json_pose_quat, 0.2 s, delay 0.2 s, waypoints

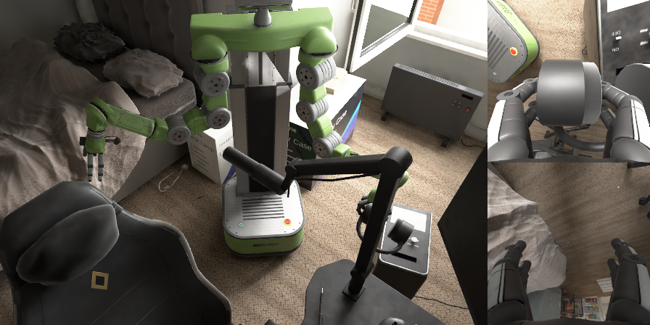R 257 -687 891, 14 -37 -92, 93 36 0, 126, tips 18 -74 147, 18 74 147, -18 74 147, -18 -74 147. L 393 422 635, -3 -13 -99, 63 77 -12, 59, tips 18 38 146, 18 -37 146, -18 -37 146, -18 38 146. Camera 1249 -104 1879, -70 1 -72, 5 100 -4
{"right": {"position": [0.257, -0.687, 0.891], "rotation": [0.165, 0.552, 0.809, -0.113], "gripper": 0.126, "thumb": [0.018, -0.074, 0.147], "index": [0.018, 0.074, 0.147], "middle": [-0.018, 0.074, 0.147], "ring": [-0.018, -0.074, 0.147]}, "left": {"position": [0.393, 0.422, 0.635], "rotation": [0.009, 0.334, 0.940, -0.064], "gripper": 0.059, "thumb": [0.018, 0.038, 0.146], "index": [0.018, -0.037, 0.146], "middle": [-0.018, -0.037, 0.146], "ring": [-0.018, 0.038, 0.146]}}

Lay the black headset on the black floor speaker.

{"right": {"rotation": [0.164, 0.548, 0.813, -0.109]}, "left": {"position": [0.357, 0.514, 0.617], "rotation": [-0.069, 0.253, 0.965, -0.011], "gripper": 0.045, "thumb": [0.018, 0.012, 0.140], "index": [0.018, 0.001, 0.134], "middle": [-0.018, 0.000, 0.134], "ring": [-0.018, 0.000, 0.134]}}
